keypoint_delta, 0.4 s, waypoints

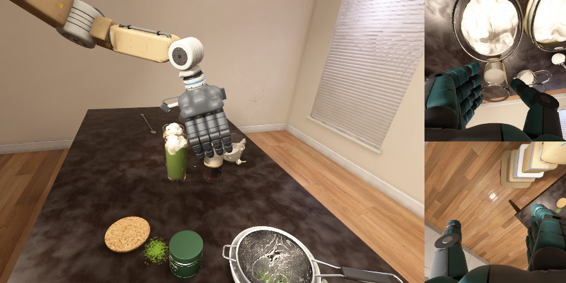R -529 -132 -200, 0 100 0, 43 0 90, 156, tips 0 -96 181, 43 93 184, 14 93 184, -14 93 184, -43 93 184. L 21 302 614, 32 95 2, -7 1 100, 68, tips 0 50 180, 43 -44 184, 14 -44 184, -14 -44 184, -43 -44 184. Camera 437, 3 44 90, 100 -7 0

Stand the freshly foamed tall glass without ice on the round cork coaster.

R500500500t500500500 L500500500502500474498500526t500491500i500507499m500507499r500508499l500507499
